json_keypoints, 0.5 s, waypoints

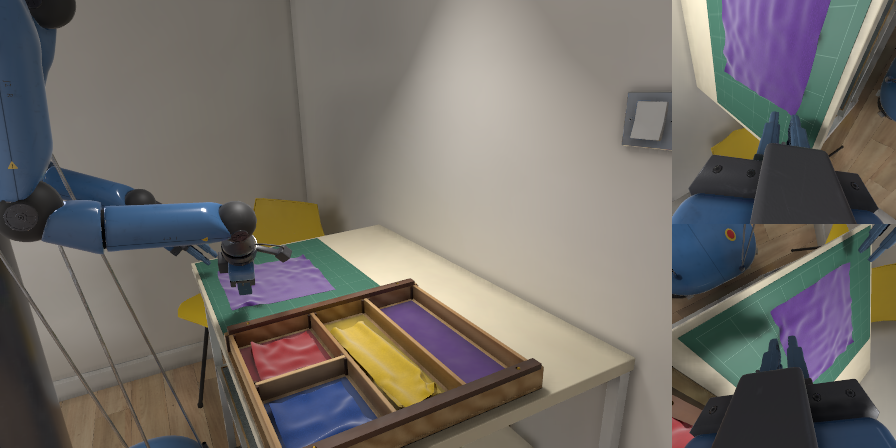R 363 -93 863, 10 55 -83, 23 80 56, 13. L 326 171 850, 64 -1 -77, -77 1 -64, 16. Base. Camera 195 -1021 1286, 37 88 -31, 91 -41 -7
{"right": {"points": [350.6, -158.9, 962.6, 359.1, -106.4, 853.7, 366.7, -79.7, 872.3]}, "left": {"points": [249.2, 172.5, 942.2, 312.3, 171.3, 838.6, 340.0, 170.7, 861.8]}, "base": [0.0, 0.0, 0.000]}

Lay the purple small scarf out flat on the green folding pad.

{"right": {"points": [350.7, -158.9, 962.6, 359.2, -106.5, 853.7, 366.7, -79.7, 872.3]}, "left": {"points": [246.2, 172.2, 956.7, 309.4, 171.1, 853.1, 337.1, 170.5, 876.3]}}
